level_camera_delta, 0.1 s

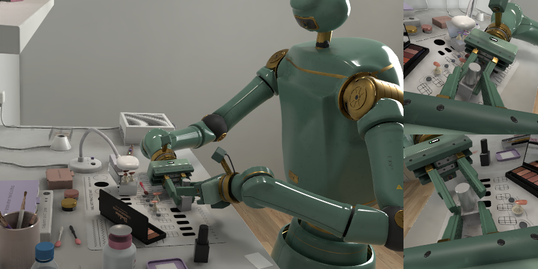R 5 474 1030, 45 38 -81, -88 0 -48, 27. L 10 444 1023, -73 35 59, 62 -1 78, 36. Camera 1243, 3 28 96, 99 -10 0

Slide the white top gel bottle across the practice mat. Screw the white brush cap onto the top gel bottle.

R500500500500500500473 L500500500498500498500
